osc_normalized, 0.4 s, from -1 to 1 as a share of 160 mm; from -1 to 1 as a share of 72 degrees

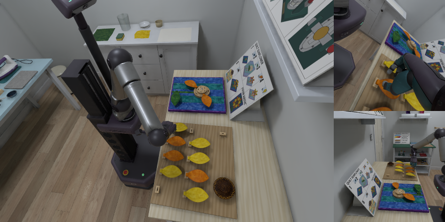R 350 -154 87, 1 6 -100, 5 100 6, 12, tips 15 28 124, 15 66 125, 7 43 74, -10 40 66, -22 39 59. Base. Camera 514 -606 883, -18 60 -78, 98 16 -11

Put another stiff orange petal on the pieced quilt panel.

[-0.004, -0.002, -0.050, 0.000, 0.000, 0.000, 0.75, 0.000, 0.000, 0.000, 0.000, 0.000, 0.000, 0.000, 0.000, 0.000, 0.000, 0.000, 0.000, 0.000, 0.000, 0.000, 0.000, 0.000, 0.000]
